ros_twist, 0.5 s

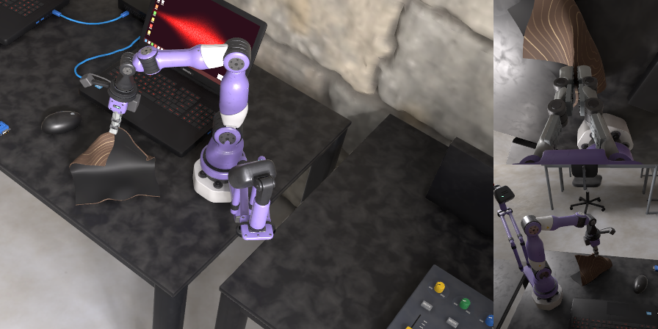R 278 -37 917, 15 -1 -99, -34 -94 -4, 3. Camera 287 1290 2234, -18 -66 -73, -98 13 12

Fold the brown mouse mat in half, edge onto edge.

twist: {linear: {x: 0.035, y: -0.058, z: -0.053}, angular: {x: 0.01, y: 0.07, z: -0.19}}
gripper: {position: 0.000}
